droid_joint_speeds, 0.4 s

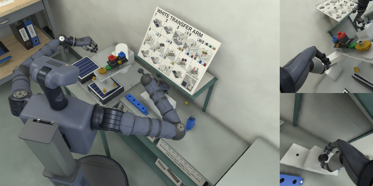R joints 26 64 -24 126 35 -103 80, 463 -389 898, 0 0 -100, 69 -72 0, 35, tips 15 22 124, 24 72 126, 6 72 125, -10 40 66, -21 39 59. L joints 68 37 -59 76 115 -49 -51, 653 83 987, 20 -48 -85, -32 79 -52, 0, tips 11 -40 124, 23 -48 125, 6 -51 125, -10 -41 61, -22 -40 55. Torso joints 639. Base. Camera -496 -497 2101, 61 15 -78, 22 -98 -2

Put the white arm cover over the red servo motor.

[-0.05, -0.01, -0.03, -0.02, -0.05, 0.05, 0.02, 0.77, 0.000, 0.016, 0.000, 0.001, -0.021, 0.000, 0.000, -0.020, 0.000, 0.000, 0.000, 0.000, 0.000, 0.000, 0.000, 0.00, 0.00, 0.00, 0.00, 0.00, 0.00, 0.00, 1.00, 0.000, 0.000, 0.000, 0.000, 0.000, 0.000, 0.000, 0.000, 0.000, 0.000, 0.000, 0.000, 0.000, 0.000, 0.000, 0.000, 0.000, 0.000, 0.000]
